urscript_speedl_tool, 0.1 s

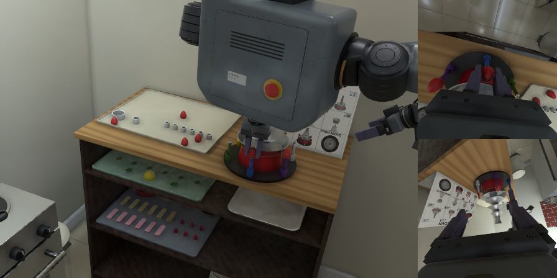R 542 591 1178, -58 64 50, -65 0 -76, 94. L 208 752 1271, 0 100 0, -94 0 34, 29. Base. Camera 861, 4 49 87, 100 -7 0

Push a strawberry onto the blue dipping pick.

speedl(in_tool([0.000, 0.000, 0.000, 0.00, 0.00, 0.00]), a=5) # right
rq_move(0) # right
speedl(in_tool([0.000, -0.001, 0.031, 0.00, 0.00, 0.00]), a=5) # left
rq_move(193) # left
set_base([0.000, 0.000, 0.00])
